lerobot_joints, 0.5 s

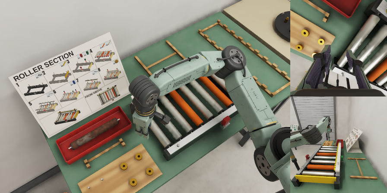R joints 17 105 -71 106 110 -104 63, 573 278 994, 0 -1 -100, 51 -86 0, 38. Torso joints 620. Base. Camera 236 486 1815, 46 -29 -84, -55 -84 -2
{"j1.pos": 16.9, "j2.pos": 104.9, "j3.pos": -70.6, "j4.pos": 106.1, "j5.pos": 110.2, "j6.pos": -104.0, "j7.pos": 63.4, "grip.pos": 32, "t1.pos": 620.2, "forward.pos": 0.0, "left.pos": 0.0, "turn_left.pos": 0.0}

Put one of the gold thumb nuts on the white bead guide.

{"j1.pos": 8.5, "j2.pos": 101.7, "j3.pos": -76.8, "j4.pos": 107.9, "j5.pos": 105.4, "j6.pos": -98.7, "j7.pos": 33.2, "grip.pos": 32, "t1.pos": 617.0, "forward.pos": -0.1, "left.pos": -0.1, "turn_left.pos": 0.0}
